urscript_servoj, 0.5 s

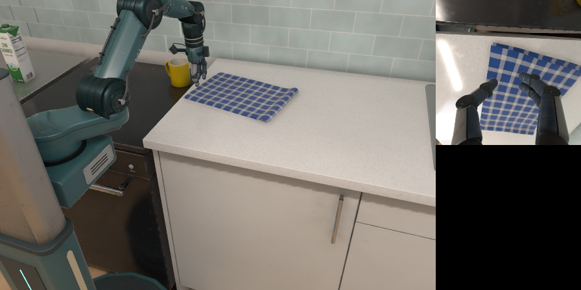R joints 42 -32 40 75 -1 61 -14, 572 -161 126, 5 -2 -100, 99 9 5, 32, tips 0 -24 122, 10 23 123, -10 23 123. Torso joints 695. Camera -503 -665 699, 75 31 -58, 36 -93 -4
servoj([0.7266, -0.5671, 0.7040, 1.3079, -0.0162, 1.0704, -0.2447])
rq_move(177)
set_thumb([0.000, -0.024, 0.122])
set_index([0.010, 0.023, 0.123])
set_middle([-0.010, 0.023, 0.123])
set_torso([0.695])

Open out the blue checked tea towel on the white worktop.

servoj([0.6875, -0.5626, 0.6955, 1.3931, -0.0024, 1.0250, 0.0788])
rq_move(176)
set_middle([-0.010, 0.024, 0.123])
